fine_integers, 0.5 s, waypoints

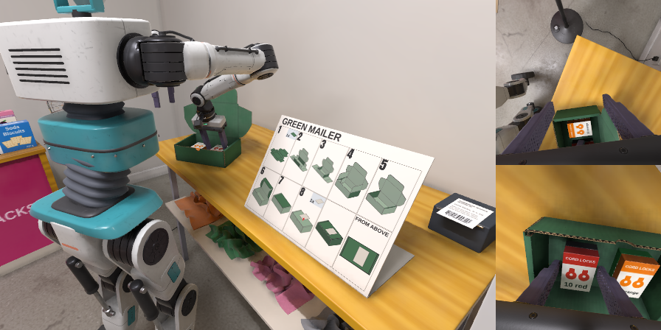R 500 -88 824, 34 0 -94, 0 100 0, 70. L 524 174 1005, 0 0 -100, 100 0 0, 90. Base. Camera -468 -657 1264, 83 37 -42, 39 -92 -3
49972,-8824,82357,-10,27954,22,6977,52374,17410,100483,-22179,-22200,23,9014,0,0,0

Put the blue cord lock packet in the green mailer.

49999,-12368,88311,488,28014,-73,6977,52366,17406,100515,-22181,-22202,19,9014,9,0,4
